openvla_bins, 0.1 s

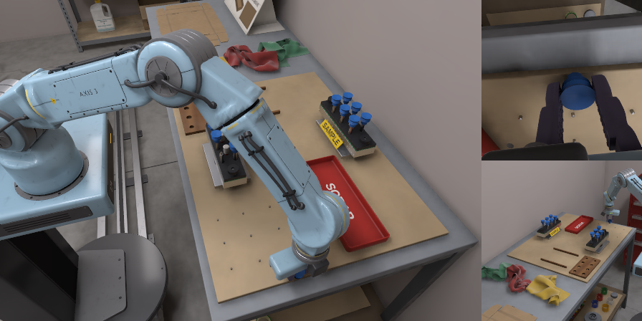R 133 228 673, 2 68 73, -91 31 -27, 27. Base. Camera 683, -2 -68 -73

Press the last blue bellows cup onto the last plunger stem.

128 128 128 128 128 128 59 128 128 128
